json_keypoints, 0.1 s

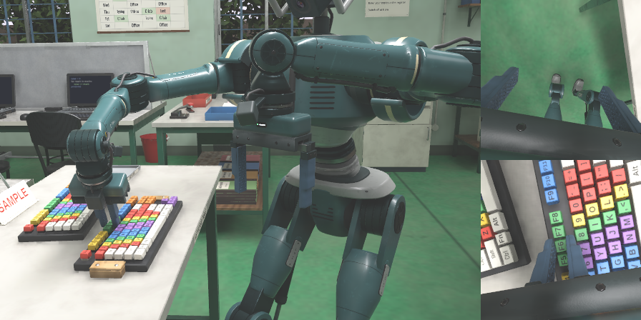R 496 -253 840, -34 -24 -91, -58 81 0, 16. L 509 193 998, 0 0 -100, 0 -100 0, 110. Base. Camera 1075 595 1224, -75 -61 -25, -63 78 -2
{"right": {"points": [536.6, -223.8, 949.5, 506.6, -267.4, 840.3, 485.6, -238.3, 840.4]}, "left": {"points": [509.3, 193.3, 1117.7, 509.4, 128.3, 997.8, 509.2, 258.3, 997.7]}, "base": [0.0, 0.0, 0.000]}

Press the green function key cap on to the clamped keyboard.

{"right": {"points": [536.2, -224.4, 949.5, 504.8, -266.1, 840.3, 486.6, -240.8, 840.3]}, "left": {"points": [509.3, 193.1, 1118.3, 509.4, 128.1, 998.3, 509.3, 258.1, 998.4]}, "base": [-0.1, 0.1, 0.000]}
